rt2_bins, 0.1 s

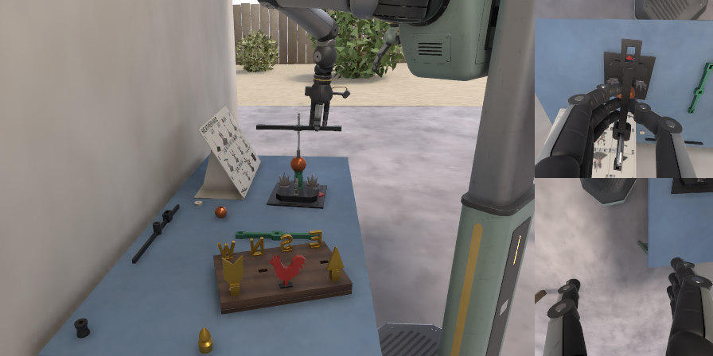R 460 -372 433, 0 0 -100, 76 65 0, 126, tips 0 -75 145, 23 74 147, 0 74 147, -23 74 147. L 483 33 270, 10 1 -99, -62 78 -6, 5, tips 0 13 144, 23 -10 146, 0 -10 147, -23 -10 146. Base. Camera -440 1050 609, 71 -60 -36, -65 -76 -2

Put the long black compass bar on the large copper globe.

0 128 128 128 128 128 128 0 128 128 128 128 128 128 128 128 128 128 128 128 128 128 123 128 128 128 255 128 128 128 128 128 128 128 128 128 128 128 128 128 128 128
